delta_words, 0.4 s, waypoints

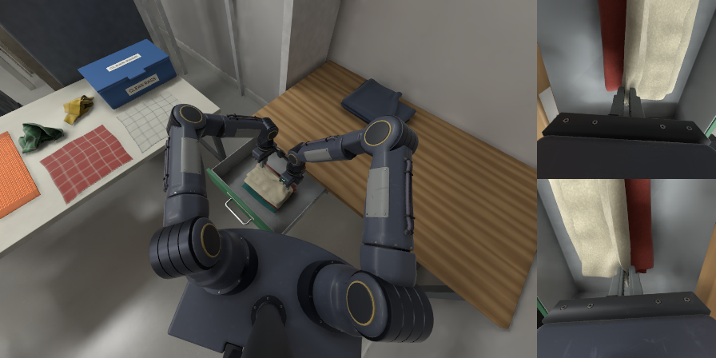R 91 827 400, -10 99 -9, 70 14 70, 7. L -26 826 517, -10 99 -10, -70 -14 -70, 8. Base. Head 15 62. Camera 1583, 0 88 47, 100 0 0

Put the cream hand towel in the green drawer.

R right 2 down 16 away 2 tipaway 3 tipright 3 close 3 L right 2 down 16 away 2 tipaway 3 tipright 3 close 2 B499500500 E499500
